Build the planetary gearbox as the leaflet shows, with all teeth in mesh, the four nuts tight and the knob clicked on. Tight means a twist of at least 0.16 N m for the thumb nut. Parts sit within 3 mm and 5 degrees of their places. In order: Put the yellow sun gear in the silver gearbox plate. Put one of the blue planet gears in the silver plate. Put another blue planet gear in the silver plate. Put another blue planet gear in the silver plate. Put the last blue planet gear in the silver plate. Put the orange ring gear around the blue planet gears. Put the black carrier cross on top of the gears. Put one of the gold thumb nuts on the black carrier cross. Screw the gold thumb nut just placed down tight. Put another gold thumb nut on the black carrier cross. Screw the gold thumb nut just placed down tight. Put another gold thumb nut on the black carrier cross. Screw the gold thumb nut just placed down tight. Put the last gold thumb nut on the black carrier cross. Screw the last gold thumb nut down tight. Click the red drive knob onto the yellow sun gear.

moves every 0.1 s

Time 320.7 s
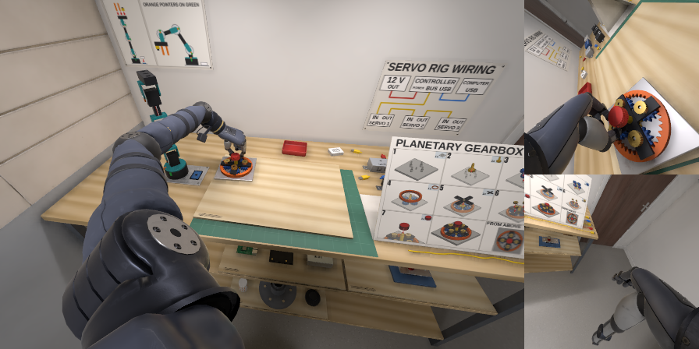C540 R632572195500600500579500562096t515488623i521606624m504606625r487607622l472604602e563521117 L473625426502598519400501507000t520464623i517443624m506456568r490460559l479460554e429568347 E552540

Lt499478490i504523489
Lt499492497i501509497m500500501r500500501l500500501
Lt500501500i500499500m500500502
Lt500501500i500498500
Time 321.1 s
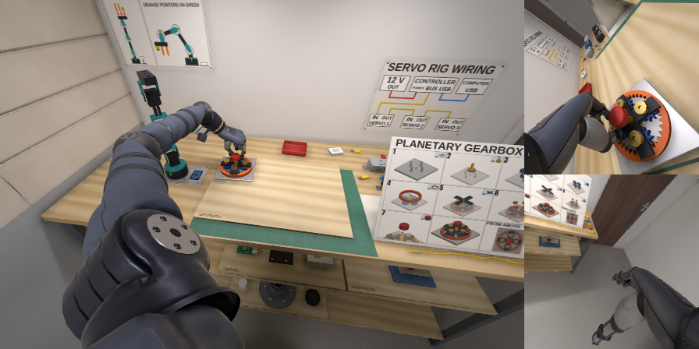C540 R632572194500600500579500562096t515488623i521606624m504606625r487607622l472604602e563521117 L473625426502598519400501507004t521467623i516440625m506456568r490460560l479460554e429568347 E552540

Lt499502500i500498500
Lt499502499i500498499
Lt496511500i499490500m500500502r500500502l500500502
Lt494513501i499488500r500500504l500500503
